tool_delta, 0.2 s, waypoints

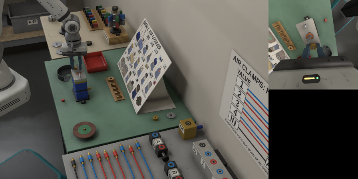R -265 984 1429, 1 100 0, -100 1 -7, 24. Base. Camera 1128, 0 62 79, 100 -1 0

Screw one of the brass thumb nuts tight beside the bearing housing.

R499500500500499554476 B501500500
